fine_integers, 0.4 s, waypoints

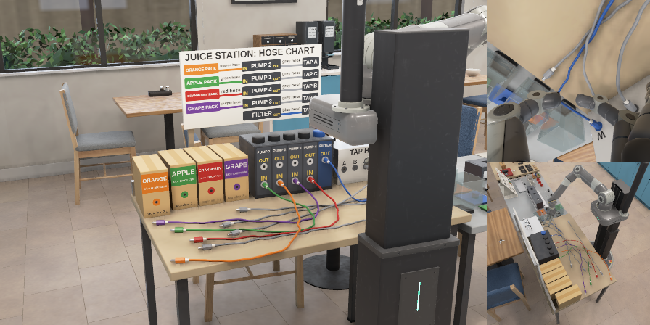R 486 -364 907, 6 -12 -99, 72 69 -4, 22, tips 0 -24 158, 30 125 157, 0 21 160, -30 125 156. Base. Camera -1181 764 1508, 92 -28 -29, -30 -96 -2
48618,-36351,90696,11915,27920,-1268,2180,0,-2386,15770,3034,12470,15650,0,2124,15987,-3034,12452,15649,0,0,0

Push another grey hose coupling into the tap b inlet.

44894,-39923,87288,16542,24618,-741,2184,0,-2460,15786,3034,12476,15643,0,2113,15995,-3034,12458,15642,1,0,1
